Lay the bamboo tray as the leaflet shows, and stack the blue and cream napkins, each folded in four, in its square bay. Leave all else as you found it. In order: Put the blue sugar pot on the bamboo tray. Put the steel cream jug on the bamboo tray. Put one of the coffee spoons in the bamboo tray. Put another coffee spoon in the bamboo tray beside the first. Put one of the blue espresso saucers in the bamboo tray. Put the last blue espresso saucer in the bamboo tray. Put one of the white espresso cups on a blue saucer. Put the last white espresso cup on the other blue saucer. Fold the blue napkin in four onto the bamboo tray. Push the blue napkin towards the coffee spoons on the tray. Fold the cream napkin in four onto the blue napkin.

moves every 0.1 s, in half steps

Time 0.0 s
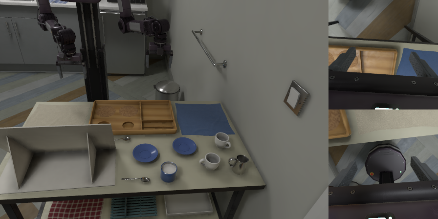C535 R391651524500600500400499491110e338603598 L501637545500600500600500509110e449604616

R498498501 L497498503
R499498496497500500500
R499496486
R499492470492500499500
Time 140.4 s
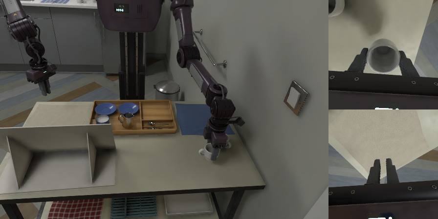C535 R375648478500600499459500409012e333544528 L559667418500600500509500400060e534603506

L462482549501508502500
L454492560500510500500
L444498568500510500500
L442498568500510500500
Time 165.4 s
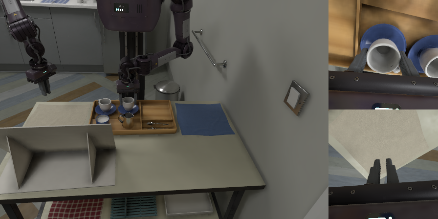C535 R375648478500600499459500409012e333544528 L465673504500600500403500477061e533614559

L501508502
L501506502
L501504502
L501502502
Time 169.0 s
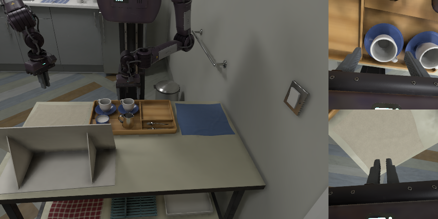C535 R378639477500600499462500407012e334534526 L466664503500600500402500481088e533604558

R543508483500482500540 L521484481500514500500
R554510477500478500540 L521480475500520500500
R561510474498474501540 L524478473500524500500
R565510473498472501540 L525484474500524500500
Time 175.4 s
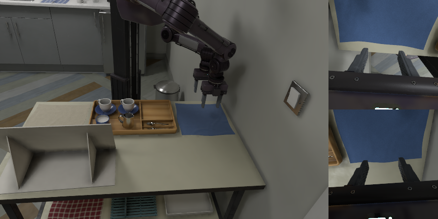C535 R565655481500600500599499511061e515544445 L562662529500600500401500489060e515606594

R499522493 L497514497
R500528490 L497520497500502500500
R500532487500502500500 L499522496
R501534486 L501524494
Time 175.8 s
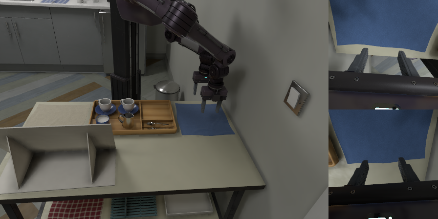C535 R565660479500600500599500511061e515548446 L562666528500600500401500490060e521606597

R500536487 L501526494
R501536486 L499528496500502500500
R500534487500502500500 L499526496
R501532489 L499524498
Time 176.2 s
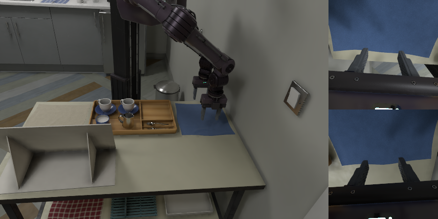C535 R566670475500600501600500510061e515552448 L562673526500600501400500491060e530606601

R500534487 L497526500
R501534489 L499524498497502500500
R501536492 L500524500
R499536496 L500524500
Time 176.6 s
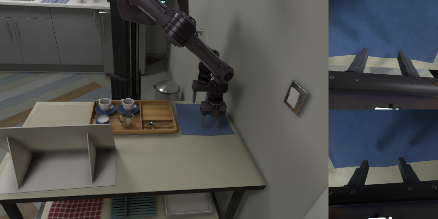C535 R566678472500600501600500509061e516558451 L562679526500600500400500491060e535604603

R499532498 L497522500
R499528498 L498518501
R500520500 L498514501
R497512503 L498508501
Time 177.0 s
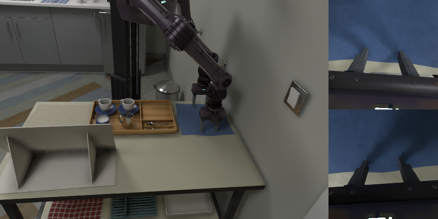C535 R567684472500600501600500509061e516562455 L562683526500600500400500491060e538604604

R497504500 L498504501
hold
hold
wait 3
L499498498
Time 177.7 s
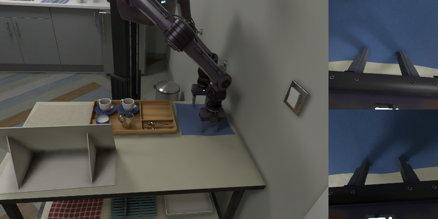C535 R567685472500600501600500509061e516563455 L562684526500600499400500491060e539604604

hold
hold
hold
R498500501 L497500500
R498502501 L496504501
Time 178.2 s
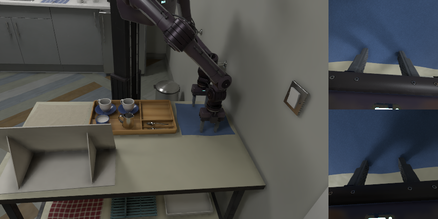C535 R567685472500600501600500509061e516563455 L562684526500600500400500491060e539604604

R498504501 L496506501
R498504501 L498506501
R498504501 L498506501
L498506501
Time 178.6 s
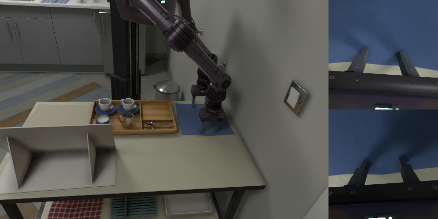C535 R567686472500600500600500509060e516563456 L562685526500600499400500492060e540603603

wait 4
L498504501
hold
R496504501500500500490 L498504501500500500490
R496504501500500500490 L497504503500500500490
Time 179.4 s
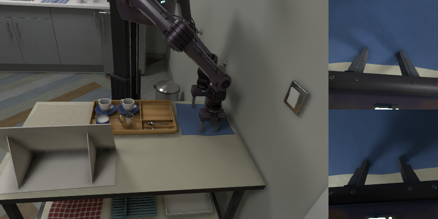C535 R567686472500600500600500509061e516563456 L562685526500600500400500492060e540603603

R497504500500500500490 L497504503500500500490
hold
R496502501
hold
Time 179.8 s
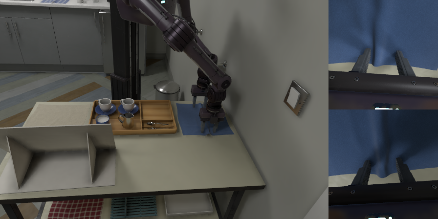C535 R567686472500600500600500509050e516563456 L562685526500600499400500492050e540603603

R498504501500500500493 L498504504500498500493
hold
hold
hold
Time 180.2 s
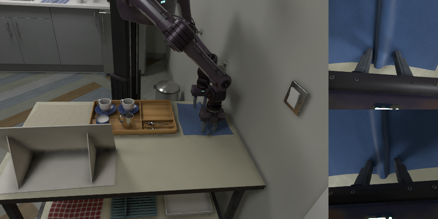C535 R567686472500600500600500509044e516563456 L562685526500600499400500491043e540603603

R496504501500500500492 L498506501500500500492
hold
hold
L498504504
R498504501500500500492 L498504504503500500492
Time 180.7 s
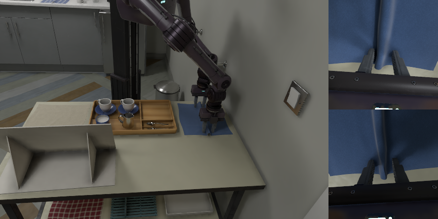C535 R567686472500600500600500509029e516563456 L562685526500600499400500491029e540603603

hold
L497504503500500500500
hold
R497504500500500500493 L497506503500500500493
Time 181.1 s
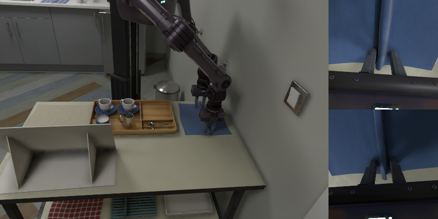C535 R567686472500600500600500509022e516563456 L562685526500600500400500491022e540603603

hold
hold
L497504503
R496504501500500500492 L497504503500500500492
hold
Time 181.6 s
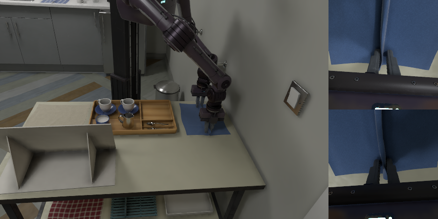C535 R567686472500600500600499509013e516563456 L562685525500600499400500491013e540603603

hold
L498506504
R497504500500500500495 L498506504500500500495
hold
R498504501500500500503
L497504503
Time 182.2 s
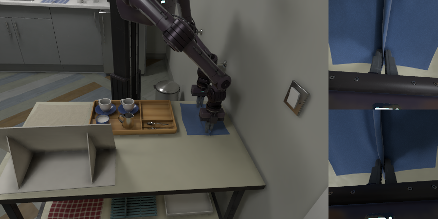C535 R567686472501600500600499509006e516563456 L562685526501600499400501491006e540603603

R497504500500502500495 L497504503501500502495
hold
L500506503
hold
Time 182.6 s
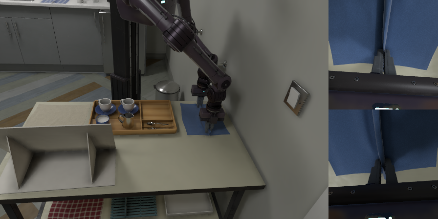C535 R567686472501600500600499509008e516563456 L562685525500600500400500491002e540603603

hold
L497504503
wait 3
L498506504
hold
hold
R497502503 L498504504
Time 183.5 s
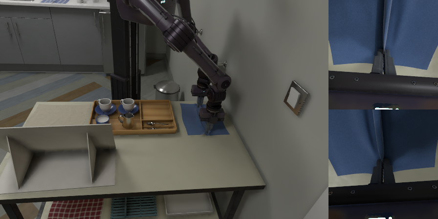C535 R567686472501600501600499509002e516563456 L562685525500600500400500491002e540603603

R497498503 L498500504
R497492503 L497494505
R498486501 L495488504
R498480501 L497480503
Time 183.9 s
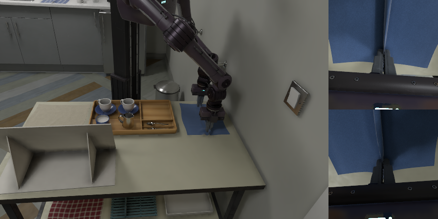C535 R567685472500600501600500509002e516562455 L562684526500600500400500491002e539604604

R498476501 L498476501
R498474501 L498474501500500497500
R500472500 L501474502
R500470500 L504472502
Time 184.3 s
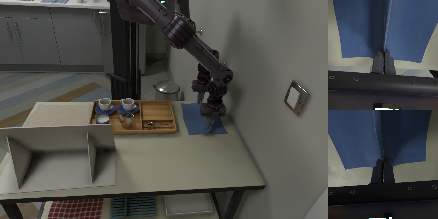C535 R567678472501600500600499509002e515559452 L562678526501600500400501491002e536604604

R501470502499498498500 L504470502
R503472500 L501472502502500499500
R503470500500500497500 L500474503
R503470500 L501472502500500497500
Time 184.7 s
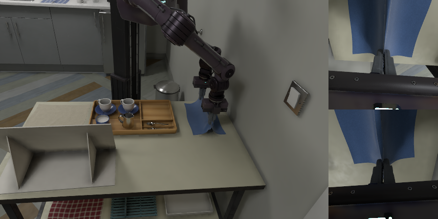C535 R568672472502600500600498509002e514555449 L563672526502600500400502491002e532605601

R504472499 L503470500
R506472501500500497500 L504470502500500497500
R504472502 L505470503502500496500
R504470502500500497500 L504472502e465502479
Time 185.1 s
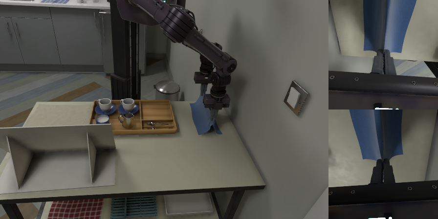C535 R569666472504600501600496509002e513552446 L564665526504600500400504491002e525606597

R504470502500500497500 L506472501500500497500e466502484
R504472502500500497500 L505474503500500497500e477500485
R506476501500500497500 L507476505502500496500e486500486
R506480501500500497500 L507480502e492500486
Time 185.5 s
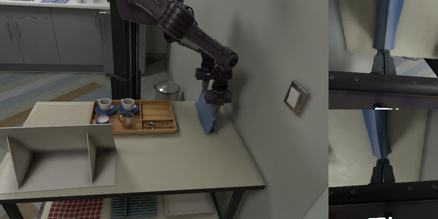C535 R570660472506600501599494509002e513548444 L566660526506600500401506491002e518606594

R503482500 L505484503500500497500e494500487
R501486502499500498500 L501488502
R501492502 L500494503
hold
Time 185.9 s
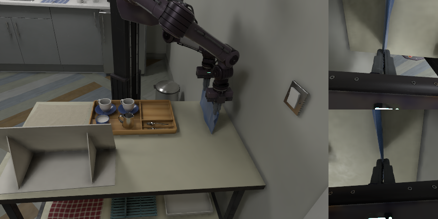C535 R571658472507600501599493509002e512547444 L567657526507600500401507491002e517606592

L498498501
hold
hold
hold
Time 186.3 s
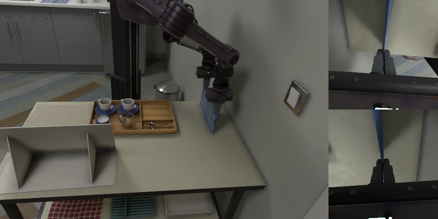C535 R571658472507600501599493509002e512547444 L567657526507600501401507491002e517606592

hold
hold
hold
hold
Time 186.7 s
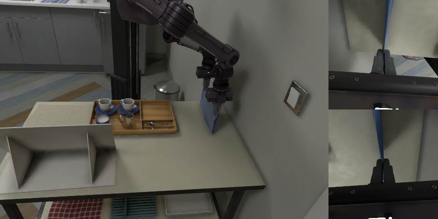C535 R571658472507600501599493509002e512547444 L567657526507600500401507491002e517606592

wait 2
R497498503 L498500501
R494500502500500497500 L494502499500500497500
R491504502 L492504499
R487506500502500496500 L490504500499500496500
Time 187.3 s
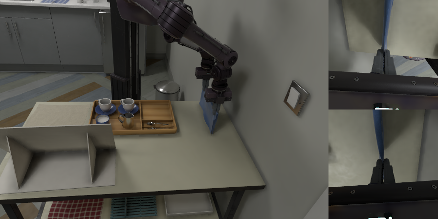C535 R570659472508600501599492509002e511547443 L566658526508600501401508491002e518606593

R484508500501500494500 L486508499501500494500
R483510501501500494500 L484510500501500494500
R482512499499500493500 L482512499499500493500
R480512498501500492500e482502487 L480514501499500493500
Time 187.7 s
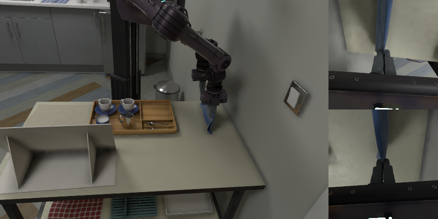C535 R567661472513599501599487509002e507548440 L562661525514599501401514491002e525606600

R479514499501500492500 L480514501499500493500
R480514501501500492500 L479514499501500494500
R480514501501500492500 L479514499501500494500
R479514499501500492500 L477514500499500493500
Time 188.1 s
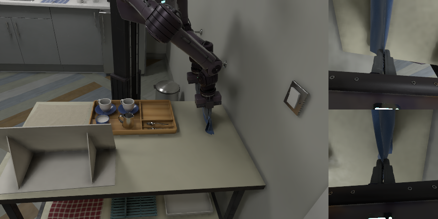C535 R562665471519598502598481509002e502549437 L557664525519598502402519491002e533605605

R479516499501500494500 L477514500501500492500
R478516502501500494500 L478514502501500492500
R478514502501500492500 L480514501499500493500
R479512499500500490500 L480514501499500493500
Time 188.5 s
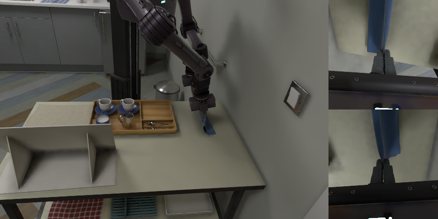C535 R558668471524597502597475509002e497551434 L553668525525597502404525491002e542602607

R477514498501500492500 L479516499502500493500
R477516500501500492500 L477516500501500492500
R477514500501500492500 L476514499499500493500
R479514499501500492500 L480514501501500492500
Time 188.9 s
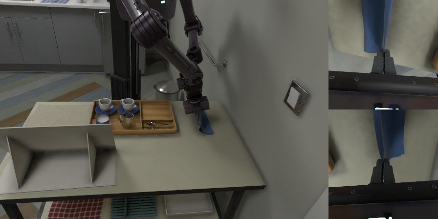C535 R554672471530595503595470508002e491553432 L549671525530595503405530491002e548600605

R480514501501500489500 L479514499501502492500
R480514501501500489500 L480514498501500492500
R480516501501500492500e472518497 L480516498501500492500
R479518499501500492500e470522498 L480516501500500490500
